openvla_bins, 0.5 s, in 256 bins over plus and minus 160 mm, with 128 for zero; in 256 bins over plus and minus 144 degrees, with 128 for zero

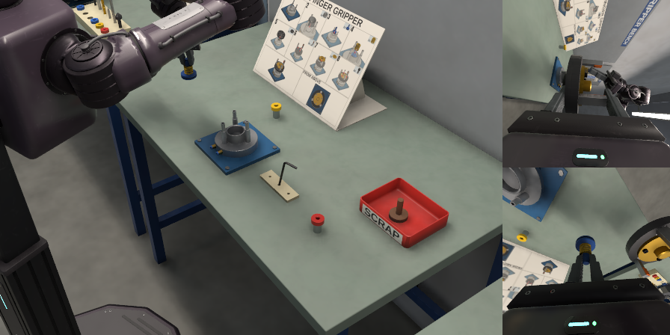R -173 -290 1587, 11 44 89, -98 -9 17, 12. L -369 -305 1663, 95 15 -26, -4 -78 -62, 68. Base. Camera 963, -4 -78 -63

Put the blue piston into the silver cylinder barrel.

128 128 128 128 128 128 0 128 128 128 128 128 128 65 131 124 127
